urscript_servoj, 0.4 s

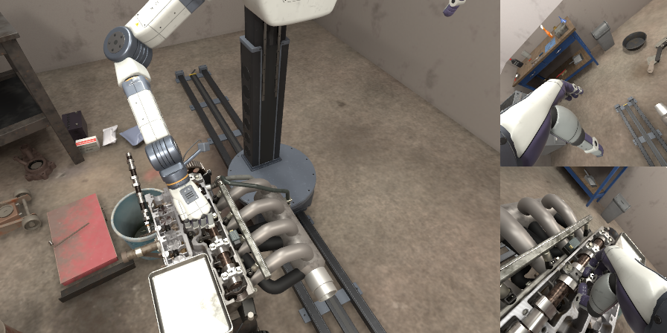R joints -14 56 -7 87 69 -34 -21, 433 -478 736, -1 -1 -100, 97 23 -1, 5, tips 17 32 106, 18 60 108, 7 44 66, -10 42 59, -22 42 53. L joints 88 3 -49 77 40 -110 50, 625 -13 1258, 0 0 -100, -100 0 0, 96, tips 15 12 123, 21 -106 124, 4 -106 125, -13 -107 122, -28 -104 102. Torso joints 750. Base. Camera 920 -563 1474, -61 29 -74, 44 90 -1
servoj([-0.2429, 0.9759, -0.1194, 1.5134, 1.1987, -0.5848, -0.3633]) # right
rq_move(243) # right
set_thumb([0.017, 0.032, 0.106]) # right
set_index([0.018, 0.060, 0.108]) # right
set_middle([0.007, 0.044, 0.066]) # right
set_ring([-0.010, 0.042, 0.059]) # right
set_little([-0.022, 0.042, 0.053]) # right
servoj([1.5413, 0.0523, -0.8507, 1.3421, 0.7016, -1.9137, 0.8690]) # left
rq_move(0) # left
set_thumb([0.015, 0.012, 0.123]) # left
set_index([0.021, -0.106, 0.124]) # left
set_middle([0.004, -0.106, 0.125]) # left
set_ring([-0.013, -0.107, 0.122]) # left
set_little([-0.028, -0.104, 0.102]) # left
set_torso([0.750])
set_base([0.000, 0.000, 0.0000])

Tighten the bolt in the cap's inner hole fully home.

servoj([-0.0748, 0.9724, -0.1749, 1.3107, 1.6646, -0.8562, -1.1935]) # right
rq_move(244) # right
set_thumb([0.017, 0.033, 0.106]) # right
set_middle([0.007, 0.044, 0.070]) # right
set_ring([-0.010, 0.041, 0.062]) # right
set_little([-0.021, 0.040, 0.056]) # right
servoj([1.5399, 0.0541, -0.8498, 1.3454, 0.7023, -1.9146, 0.8697]) # left
set_base([0.000, 0.000, -0.0005])
